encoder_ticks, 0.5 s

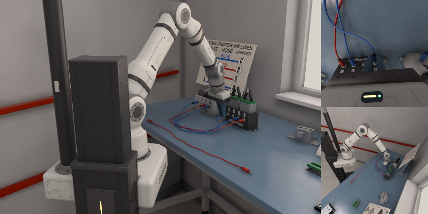R joints 30 38 98 -10 30 29, 581 -318 53, 16 -19 -97, 77 63 0, 11. Torso joints 498. Base. Camera -984 -328 539, 94 19 -28, 19 -98 -2
2384,2479,3169,1931,2394,2381,11,498,0,0,2048

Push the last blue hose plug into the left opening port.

2388,2489,3149,1933,2400,2375,0,498,0,0,2048
